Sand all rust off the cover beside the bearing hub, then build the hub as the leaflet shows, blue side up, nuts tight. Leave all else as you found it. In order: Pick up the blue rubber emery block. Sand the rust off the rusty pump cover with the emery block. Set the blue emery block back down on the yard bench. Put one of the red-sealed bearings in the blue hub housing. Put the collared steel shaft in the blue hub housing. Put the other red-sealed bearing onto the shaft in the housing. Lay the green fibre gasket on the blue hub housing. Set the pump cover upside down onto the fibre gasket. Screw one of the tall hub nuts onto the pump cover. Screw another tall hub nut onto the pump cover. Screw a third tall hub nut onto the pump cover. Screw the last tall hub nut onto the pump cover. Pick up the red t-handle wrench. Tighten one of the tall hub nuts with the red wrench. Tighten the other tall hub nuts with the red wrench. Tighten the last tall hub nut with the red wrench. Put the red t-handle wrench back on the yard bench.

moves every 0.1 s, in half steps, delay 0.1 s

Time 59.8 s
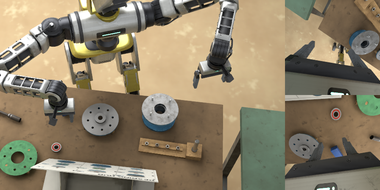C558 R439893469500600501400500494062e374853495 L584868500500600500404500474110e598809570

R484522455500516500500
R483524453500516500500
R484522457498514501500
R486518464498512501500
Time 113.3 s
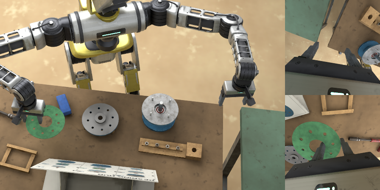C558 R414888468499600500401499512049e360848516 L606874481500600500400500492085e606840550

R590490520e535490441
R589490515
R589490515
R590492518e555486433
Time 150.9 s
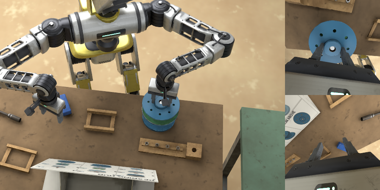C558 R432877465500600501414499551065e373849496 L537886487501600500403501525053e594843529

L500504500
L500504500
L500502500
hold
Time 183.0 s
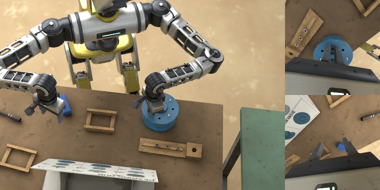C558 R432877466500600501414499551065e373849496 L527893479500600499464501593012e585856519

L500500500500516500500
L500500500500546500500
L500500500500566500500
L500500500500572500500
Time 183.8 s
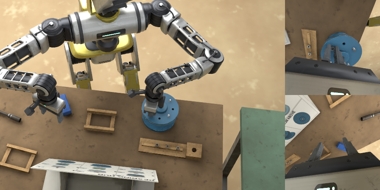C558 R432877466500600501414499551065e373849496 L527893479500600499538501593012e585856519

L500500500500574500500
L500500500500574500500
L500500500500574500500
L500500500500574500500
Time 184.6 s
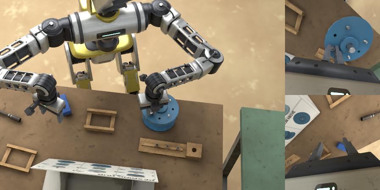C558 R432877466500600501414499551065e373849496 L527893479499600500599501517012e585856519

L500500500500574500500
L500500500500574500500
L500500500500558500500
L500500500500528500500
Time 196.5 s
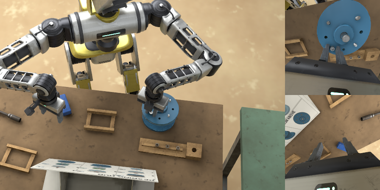C558 R432877466500600501414499551065e373849496 L527893480500600500588501452021e584860518

L500500500500444500500
L500500500500438500500
L498500500500436500500
L498500500500436500500
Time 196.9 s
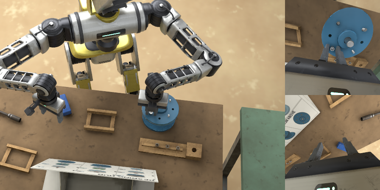C558 R432877466500600501414499551065e373849496 L527893479499600500600501491021e584860518

L500500498500438500500
L502500499500438500500
L500500500500438500500
L500500500500438500500
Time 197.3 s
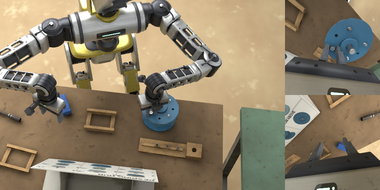C558 R432877466500600501414499551065e373849496 L527893479499600500593501537021e583861518

L500500500500438500500
L500500500500436500500
L500500500500436500500
L500500500500438500500
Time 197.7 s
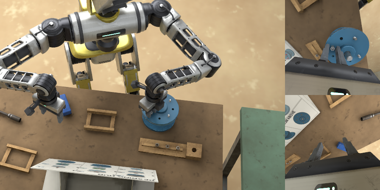C558 R432877466500600501414499551065e373849496 L527893479499600499566501575021e583862518

L500500502500438500500
L500500502500438500500
L500500500500438500500
L500500498500436500500
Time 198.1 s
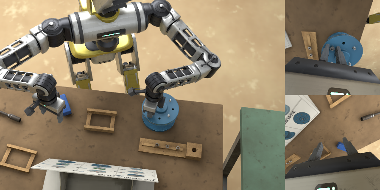C558 R432877466500600501414499551065e373849496 L527893479500600499521501598021e583863518

L500500498500436500500
L500500500502438500500
L500500500502438500500
L500500500500438500500
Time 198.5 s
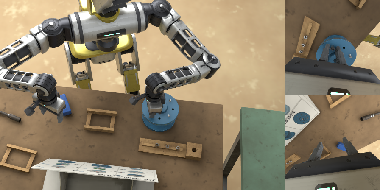C558 R432877466500600501414499551065e373849496 L527893479500600500480500598021e582864518

L500500500500438500500
L498500501500438500500
L498500500500436500500
L500500500500436500500
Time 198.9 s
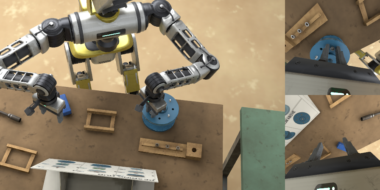C558 R432877466500600501414499551065e373849496 L527893479500600499434501575021e582865518

L502502500500438500500
L502502500500452500500
L500500500500476500500
hold
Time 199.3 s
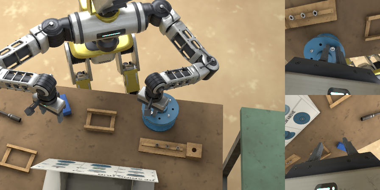C558 R432877466500600501414499551065e373849496 L527893479500600499413501549021e582866518

hold
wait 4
L500500500500500500495
hold
L500500500500500500495
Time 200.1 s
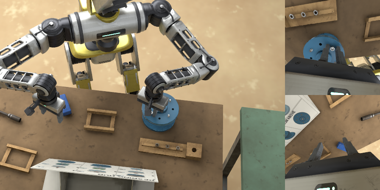C558 R432877466500600501414499551065e373849496 L527893479500600499413500549016e581866518

hold
L500500500500500500496
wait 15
L500500500500518500500
L500500500500550500500
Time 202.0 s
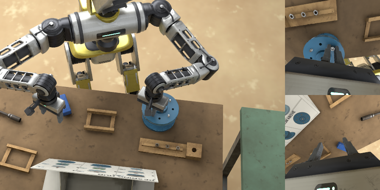C558 R432877466500600501414499551065e373849496 L527893479500600500413500550012e581866518

L500500500500572500500
L500500500500580500500
L500500500500580500500
L500500500500580500500
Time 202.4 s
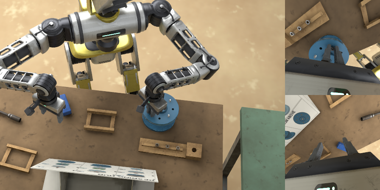C558 R432877466500600501414499551065e373849496 L527893479500600500443500582012e582865518

L500500500500580500500
L500500500500582500500
L500500500500582500500
L500500500500582500500
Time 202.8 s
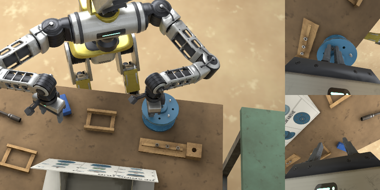C558 R432877466500600501414499551065e373849496 L527893479500600500499500600012e582864518

L500500500500580500500
L500500500500580500500
L500500500500582500500
L500500500500582500500
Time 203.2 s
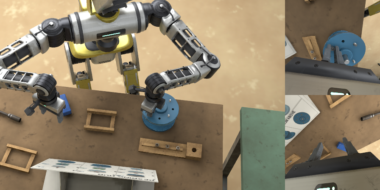C558 R432877466500600501414499551065e373849496 L527893479500600500556500583012e583863518

L500500500500580500500
L500500500500580500500
L500500500500582500500
L500500500500582500500
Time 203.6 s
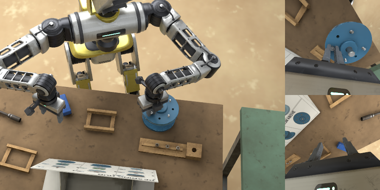C558 R432877466500600501414499551065e373849496 L527893479500600500593500537012e583862518

L500500500500580500500
L500500500500580500500
L500500500500582500500
L500500500500564500500
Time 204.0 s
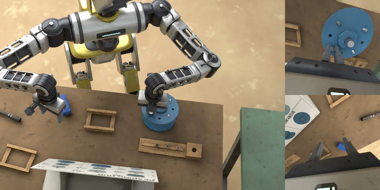C558 R432877466500600501414499551065e373849496 L527893479500600500598500479012e583862518

L500500500500530500500
L500500500500508500500
hold
hold
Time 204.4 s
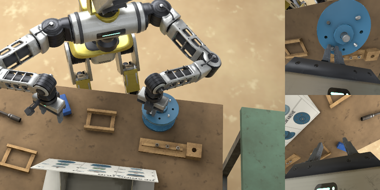C558 R432877466500600501414499551065e373849496 L527893479500600500587500451012e583861518

L500500500500500500514
L500500500500500500509
hold
hold
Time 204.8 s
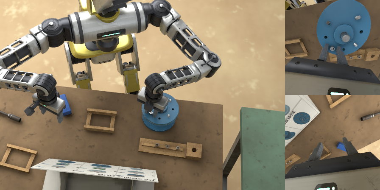C558 R432877466500600501414499551065e373849496 L527893479500600500587500451021e583861518

hold
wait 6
L500500500500486500500
L500500500500462500500
L500500500500444500500
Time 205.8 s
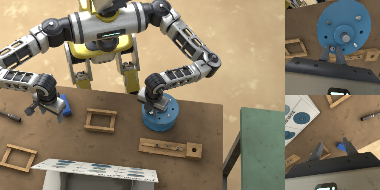C558 R432877466500600501414499551065e373849496 L527893479500600500591500458021e583862518

L500500500500438500500
L500500500500436500500
L500500500500436500500
L498500500500438500500
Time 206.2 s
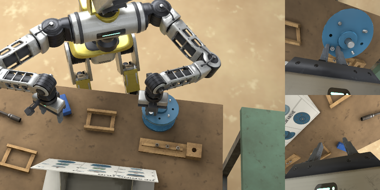C558 R432877466500600501414499551065e373849496 L527893479500600500600500503021e583863518

L498500500500438500500
L500500500500438500500
L500500500500438500500
L500500500500436500500
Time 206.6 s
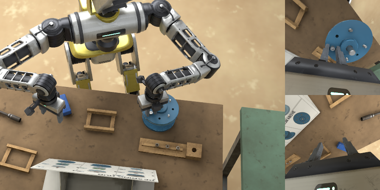C558 R432877466500600501414499551065e373849496 L527893479499600500591501542021e582863518

L500500500500436500500
L500500500500438500500
L500500500500438500500
L500500500500438500500
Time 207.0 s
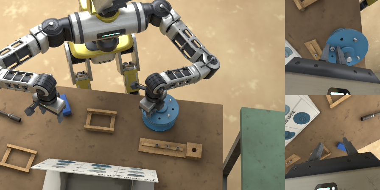C558 R432877466500600501414499551065e373849496 L527893479499600500558501582021e582865518

L500500500500438500500
L500500500500438500500
L500500500500436500500
L500500500500436500500
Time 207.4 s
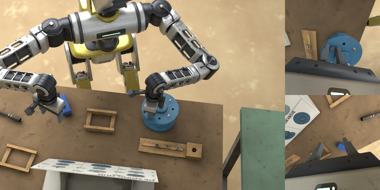C558 R432877466500600501414499551065e373849496 L527893479499600499521501598021e582865518

L500500500500438500500
L500500500502438500500
L500500500502438500500
L500502500500436500500
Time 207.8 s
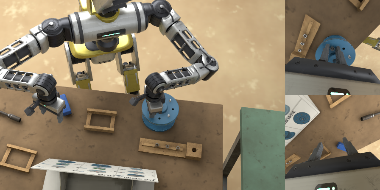C558 R432877466500600501414499551065e373849496 L527893479500600500469500595021e581867518

L500502500500436500500
L500500500500438500500
L500498500500438500500
L500500500500438500500
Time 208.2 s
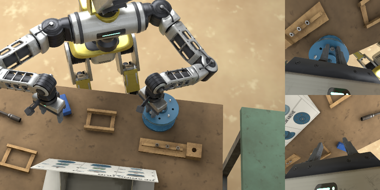C558 R432877466500600501414499551065e373849496 L527893479500600500434500575021e581868518

L500500500500452500500
L500500500500476500500
hold
hold
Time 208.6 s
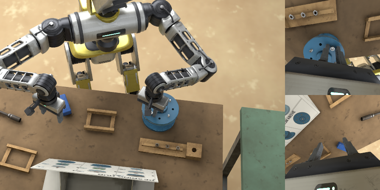C558 R432877466500600501414499551065e373849496 L527893479500600499413500548021e580869518

hold
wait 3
L500500500500500500495
hold
L500500500500500500495
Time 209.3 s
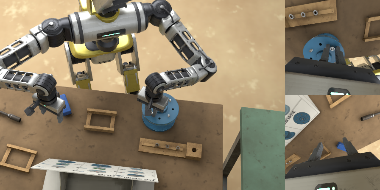C558 R432877466500600501414499551065e373849496 L527893479500600499413500549016e580869518

L500500500500500500495
L500500500500500500496
L500500500500500500496
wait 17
L500500500500518500500
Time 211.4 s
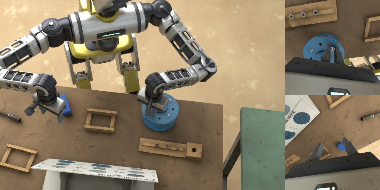C558 R432877466500600501414499551065e373849496 L527893479500600499413500549012e580869518

L500500500500550500500
L500500500500572500500
L500500500500580500500
L500500500500580500500
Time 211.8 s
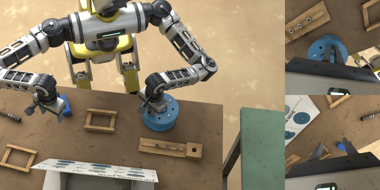C558 R432877466500600501414499551065e373849496 L527893479500600499443500582012e581868518

L500500500500580500500
L500500500500580500500
L500500500500582500500
L500500500500582500500
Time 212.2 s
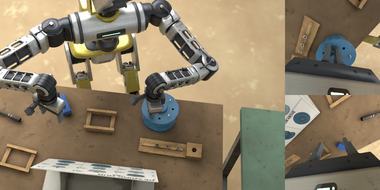C558 R432877466500600501414499551065e373849496 L527893479499600500500500600012e581866518

L500500500500580500500
L500500500500580500500
L500500500500582500500
L500500500500582500500
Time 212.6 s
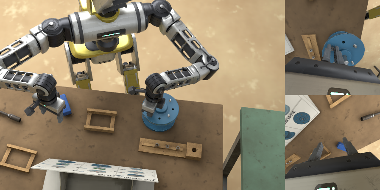C558 R432877466500600501414499551065e373849496 L527893479499600500556500583012e582865518

L500500500500580500500
L500500500500580500500
L500500500500582500500
L500500500500582500500
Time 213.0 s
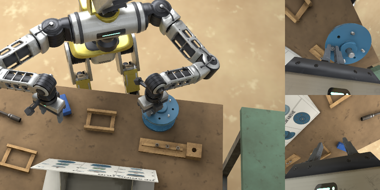C558 R432877466500600501414499551065e373849496 L527893479500600500593500537012e582864518

L500500500500580500500
L500500500500580500500
L500500500500582500500
L500500500500582500500
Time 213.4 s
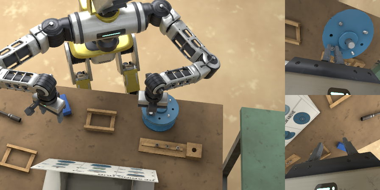C558 R432877466500600501414499551065e373849496 L527893479500600501599500486012e582863518

L500500500500564500500
L498500500500532500500
hold
hold
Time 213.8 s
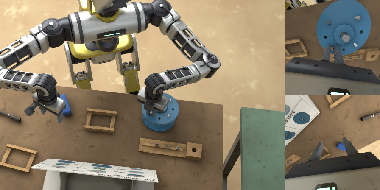C558 R432877466500600501414499551065e373849496 L527893479500600501587500451012e582863518

L500500500500500500514
L500500500500500500509
hold
hold
hold
